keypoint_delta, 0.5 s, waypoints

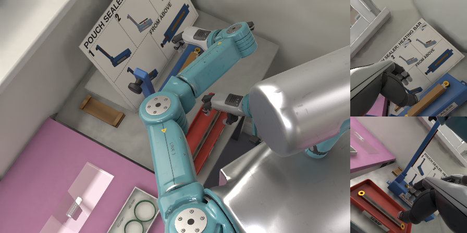R 108 1162 546, -15 98 10, -86 -18 49, 40, tips 15 19 125, 21 74 125, 4 74 125. L 37 1111 724, -16 98 9, 86 18 -48, 38, tips 15 -20 125, 21 -73 125, 4 -73 125. Base. Camera 1294, -1 91 42, 100 1 0

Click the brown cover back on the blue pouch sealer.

R502495500503500500496498504t500500500i500500500m500500500 L500500500496500502503501498t500500500i500500500m500500500 B500500500
